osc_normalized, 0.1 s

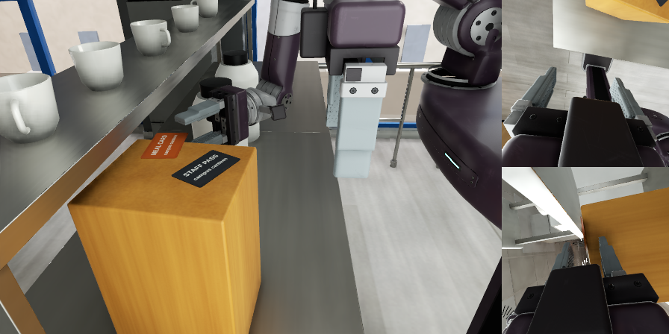R 550 29 301, 58 82 0, 0 0 -100, 46. L 327 218 394, 0 0 -100, 0 -100 0, 94. Camera 376 530 546, 12 -85 -52, -99 -12 -4

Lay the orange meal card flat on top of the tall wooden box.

[-0.008, -0.012, 0.001, 0.000, 0.000, 0.000, 0.03, 0.000, 0.000, 0.000, 0.000, 0.000, 0.000, -1.00]
